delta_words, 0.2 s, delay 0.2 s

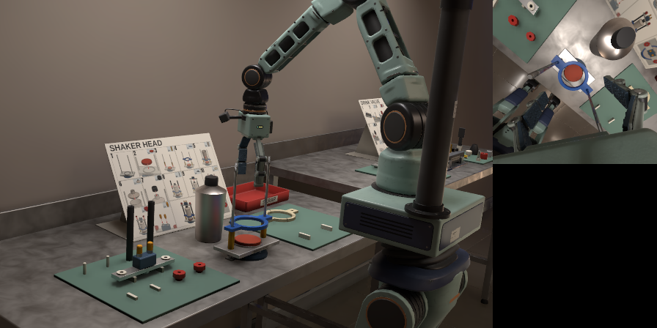R 36 406 1627, 0 100 0, -34 0 94, 124. Base. Camera 619, 1 22 98, 100 -7 0

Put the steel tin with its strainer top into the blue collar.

R left 63 up 9 away 53 tipaway 0 close 13 B500500500
